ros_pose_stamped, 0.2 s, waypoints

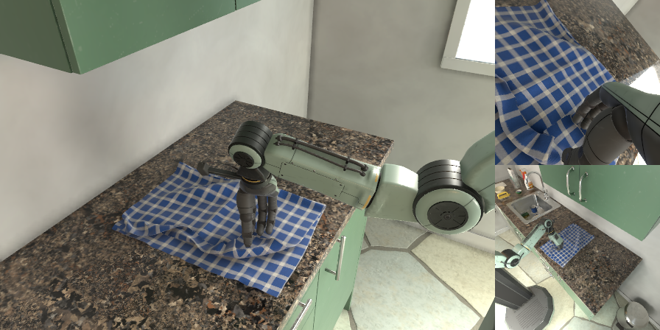R -22 586 35, -33 -14 -93, 88 31 -36, 47, tips 19 23 149, 27 89 150, 5 90 150, -16 90 145. Camera -571 223 681, 68 46 -57, 54 -84 -3
pose: {position: {x: -0.0218, y: 0.5860, z: 0.0351}, orientation: {x: -0.567, y: -0.803, z: 0.154, w: 0.096}}
gripper: {position: 0.0469}
thumb: {thumb_x: 0.0194, thumb_y: 0.0233, thumb_z: 0.1488}
index: {index_x: 0.0273, index_y: 0.0891, index_z: 0.1500}
middle: {middle_x: 0.0051, middle_y: 0.0895, middle_z: 0.1500}
ring: {ring_x: -0.0161, ring_y: 0.0899, ring_z: 0.1454}

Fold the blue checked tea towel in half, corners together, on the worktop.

pose: {position: {x: -0.0331, y: 0.5772, z: 0.0357}, orientation: {x: -0.544, y: -0.819, z: 0.157, w: 0.091}}
gripper: {position: 0.0503}
thumb: {thumb_x: 0.0194, thumb_y: 0.0214, thumb_z: 0.1488}
index: {index_x: 0.0273, index_y: 0.0910, index_z: 0.1501}
middle: {middle_x: 0.0051, middle_y: 0.0922, middle_z: 0.1500}
ring: {ring_x: -0.0161, ring_y: 0.0918, ring_z: 0.1454}
